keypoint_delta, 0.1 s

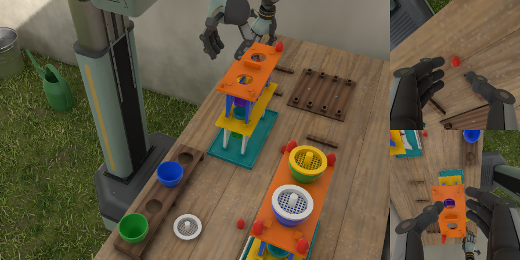R 70 538 772, 0 100 0, -90 0 44, 36, tips 0 -28 145, 23 26 146, 0 26 147, -23 26 147. L 241 874 1257, -5 100 -1, 89 5 45, 36, tips 0 28 144, 23 -26 146, 0 -26 146, -23 -26 146. Base. Camera 943, -1 72 69, 100 1 0

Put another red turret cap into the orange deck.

R500500500503500498495500502t500500500i500500500m500500499r500500500 L499504500504500502496500498t500501500i500500500m500500500r500501500 B500500500
